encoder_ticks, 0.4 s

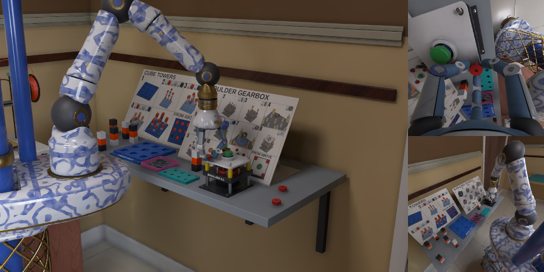R joints -22 24 -40 116 21 47 170, 453 -81 109, 1 0 -100, -94 35 0, 27, tips 0 -22 147, 20 8 146, -17 13 147. Torso joints 498. Base. Camera -137 -1352 583, 40 87 -28, 91 -41 0
1799,2322,1592,3365,2291,2584,3981,27,0,-22,147,20,8,146,-17,13,147,498,0,0,2048

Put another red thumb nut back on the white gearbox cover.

1791,2321,1582,3364,2293,2589,3978,39,0,-28,147,24,13,147,-24,14,147,498,0,0,2048
